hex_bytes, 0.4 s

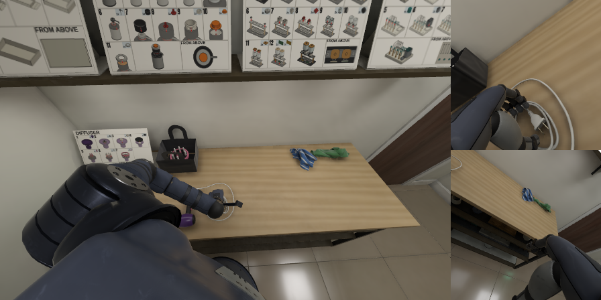R 543 563 -160, 0 100 0, 13 0 99, 96, tips 15 -12 123, 21 106 124, 4 106 125, -13 107 122, -28 104 102. L -22 812 331, 7 100 1, 9 0 -100, 50, tips 15 -15 124, 21 -80 125, 4 -80 125, -12 -80 122, -28 -82 109. Base. Head 37 49. Camera 845, 0 75 66, 100 0 0

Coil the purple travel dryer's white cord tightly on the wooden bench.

8008008008008008000008008008008008008008008008008008008008008008007FB7FD8728008008007AC800800800800800800800800800800800800800800800800800800800800
